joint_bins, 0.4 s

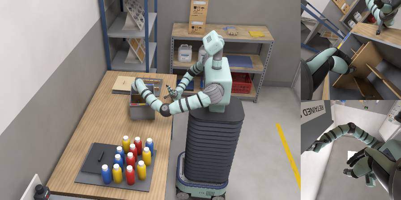R joints 25 43 -67 104 -125 -82 84, 346 -78 202, 52 6 85, -39 90 17, 16, tips 13 25 104, 17 53 105, 4 54 105. L joints 66 22 -40 70 109 -88 -17, 533 -16 143, 2 -6 -100, -3 100 -6, 0, tips 12 -35 104, 16 -45 105, 4 -44 106. Torso joints 303. Base. Camera 246 1574 1307, 11 -79 -60, -99 -13 -1

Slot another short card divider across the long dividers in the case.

128 128 128 128 128 128 128 50 128 128 128 128 128 128 128 128 128 118 123 127 120 119 137 113 0 128 129 129 128 128 128 128 129 127 128 128 128 128
